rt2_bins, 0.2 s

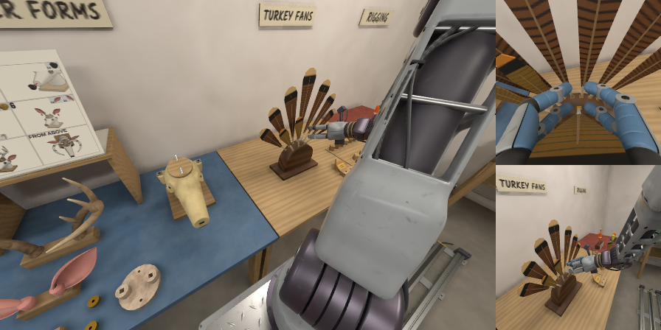R 693 -439 221, 89 8 -45, -1 -98 -19, 17, tips 18 -17 146, 18 17 146, -18 17 146, -18 -17 146. Base. Camera 276 147 590, 65 -38 -65, -51 -86 0

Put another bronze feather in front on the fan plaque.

0 127 129 127 128 134 128 221 128 128 128 128 128 128 128 128 128 128 128 128 128 128 128
